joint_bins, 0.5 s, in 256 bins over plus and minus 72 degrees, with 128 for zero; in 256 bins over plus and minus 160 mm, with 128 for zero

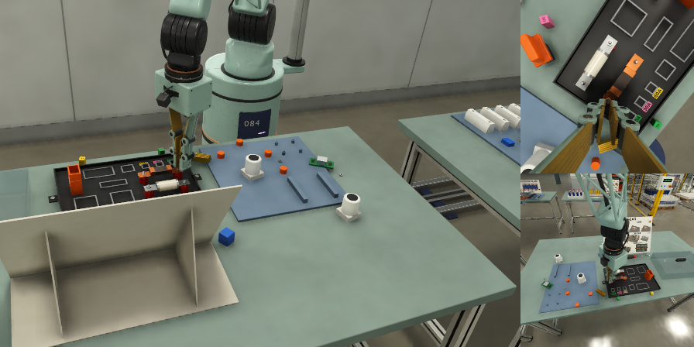R joints 37 30 118 0 32 26, 548 -391 856, -1 0 -100, -89 -46 0, 9. Torso joints 5. Base. Camera 1671 -719 1617, -74 37 -56, 38 92 10

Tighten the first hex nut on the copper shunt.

127 129 126 128 129 207 1 128 128 128 128
